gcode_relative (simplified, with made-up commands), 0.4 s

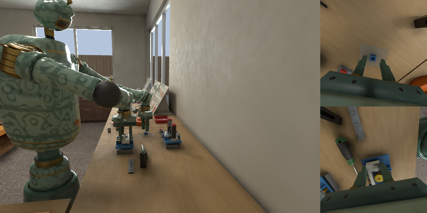R 383 -16 861, 1 2 -100, -100 -4 -1, 36. L 490 261 824, 0 0 -100, -47 88 0, 39. Base. Camera 455 -958 1216, 11 97 -20, 99 -11 1

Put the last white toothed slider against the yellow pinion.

T1 G91 G1 X1.2 Y0.2 Z-1.8 A0.0 B0.0 C0.0 S25.2
